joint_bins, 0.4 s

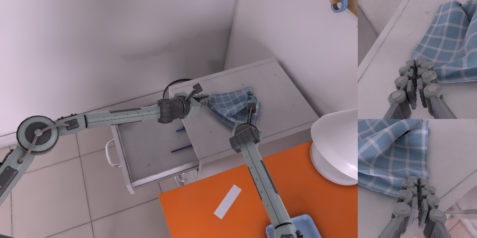R joints 99 34 -111 72 -109 48 52, 819 -219 157, 65 -1 -76, -2 -100 0, 3. L joints 98 5 -123 53 -114 25 62, 872 -37 157, 78 -26 -56, -31 -95 0, 2. Torso joints 159. Camera 296 -208 962, 48 24 -85, 43 -90 -1

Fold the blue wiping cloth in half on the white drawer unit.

130 128 132 140 62 110 176 12 144 133 144 124 180 158 75 9 128
